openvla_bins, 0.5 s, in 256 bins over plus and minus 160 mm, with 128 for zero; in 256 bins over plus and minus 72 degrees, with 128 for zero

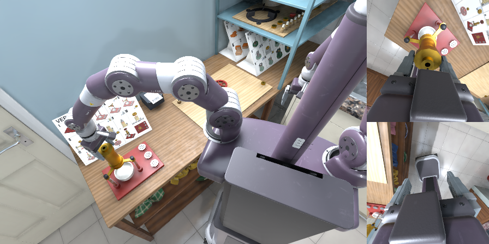R 495 -78 850, 12 60 79, 90 28 -34, 94. L -331 120 827, 10 59 80, 36 -77 52, 66. Base. Camera 948, -12 -60 -79

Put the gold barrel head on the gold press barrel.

128 128 128 128 128 128 255 128 128 128 138 186 206 143 128 128 128
